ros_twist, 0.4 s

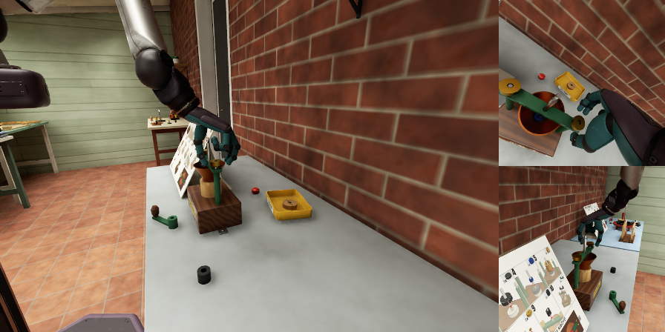R 418 -351 193, 0 -1 -100, 90 -43 0, 43, tips 15 18 124, 24 76 125, 6 76 125, -10 40 66, -21 39 59. Base. Camera 98 -793 348, 67 68 -31, 71 -71 -2

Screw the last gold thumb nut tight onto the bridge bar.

twist: {linear: {x: 0.000, y: 0.000, z: -0.001}, angular: {x: 0.00, y: 0.01, z: 2.01}}
gripper: {position: 0.043}
thumb: {thumb_x: 0.000, thumb_y: 0.000, thumb_z: 0.000}
index: {index_x: 0.000, index_y: 0.000, index_z: 0.000}
middle: {middle_x: 0.000, middle_y: 0.000, middle_z: 0.000}
ring: {ring_x: 0.000, ring_y: 0.000, ring_z: 0.000}
little: {little_x: 0.000, little_y: 0.000, little_z: 0.000}
cmd_vel: {linear: {x: 0.000, y: 0.000}, angular: {z: 0.000}}
